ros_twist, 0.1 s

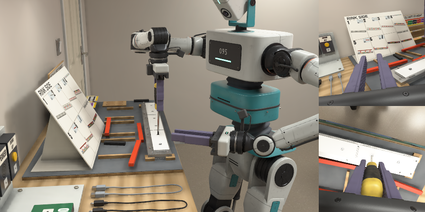R 404 -36 150, 1 0 -100, 27 96 0, 29. L 465 213 130, 69 -72 0, -72 -69 0, 24. Base. Camera 972 1128 531, -42 -86 -28, -90 44 -1

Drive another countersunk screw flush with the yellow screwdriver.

right_twist: {linear: {x: 0.010, y: 0.007, z: 0.000}, angular: {x: -0.02, y: 0.02, z: -1.84}}
right_gripper: {position: 0.019}
left_twist: {linear: {x: 0.000, y: 0.000, z: 0.000}, angular: {x: 0.00, y: 0.00, z: 0.00}}
left_gripper: {position: 0.024}
cmd_vel: {linear: {x: 0.000, y: 0.000}, angular: {z: 0.00}}
